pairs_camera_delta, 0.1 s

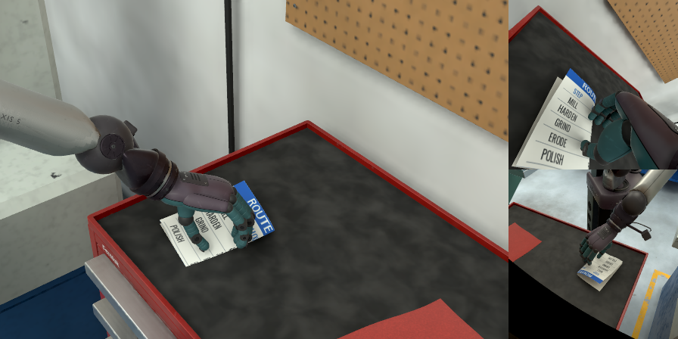R -52 101 1027, 19 84 51, 95 -29 12, 35, tips 15 22 124, 21 73 126, 4 72 125, -12 73 122, -28 75 109. Camera 720, 1 -80 -60

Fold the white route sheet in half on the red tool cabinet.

position x=+2 y=+6 z=+4 rotation rx=-1.9 ry=+0.3 rz=+5.2 grip=+2 thumb thumb_x=+4 thumb_y=-1 thumb_z=+1 middle middle_x=+0 middle_y=+0 middle_z=+0 ring ring_x=+0 ring_y=+0 ring_z=+0 little little_x=+0 little_y=+0 little_z=+0
